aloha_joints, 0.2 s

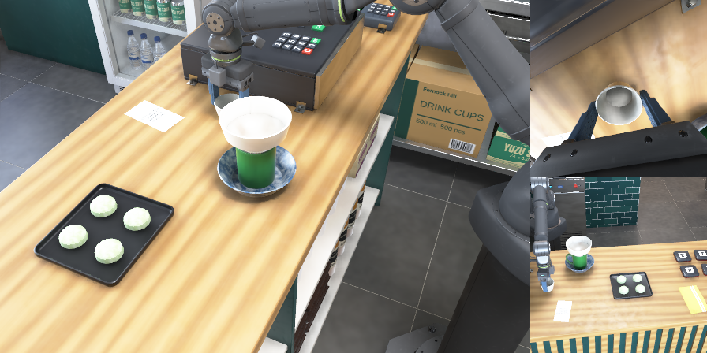R joints 44 54 52 0 74 -79, 523 -487 32, 0 0 -100, -57 82 0, 73. Camera 791 494 729, -25 -69 -67, -94 35 -1
[0.769, 0.943, 0.899, -0.002, 1.299, -1.380, 0.67]

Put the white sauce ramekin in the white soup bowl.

[0.769, 0.943, 0.899, -0.002, 1.299, -1.380, 0.62]
